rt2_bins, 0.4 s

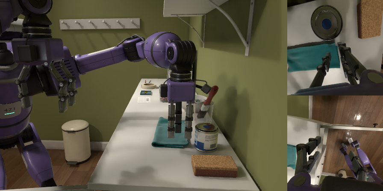R 493 38 190, 0 0 -100, -70 -71 0, 100. L 642 392 63, 0 0 -100, 73 -69 0, 30. Camera 1061 -112 348, -74 62 -25, 65 76 -1

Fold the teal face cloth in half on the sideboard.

0 128 128 128 128 128 128 56 128 129 108 128 128 129 197
